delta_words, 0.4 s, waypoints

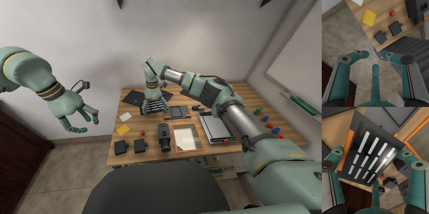R -39 486 461, 1 100 -5, 26 -5 -97, 121, tips 0 -83 145, 53 32 147, -52 32 148. L -277 369 270, 21 98 2, 97 -22 10, 36, tips 0 26 147, 22 -13 146, -23 -13 147. Base. Head -6 46. Camera 1365, 0 72 69, 100 0 0

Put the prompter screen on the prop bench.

R left 32 down 33 away 3 cw 4 close 15t500524505i494485500m506484500 L right 0 open 1t500500500i500500501m500500500 B500500500 E500499
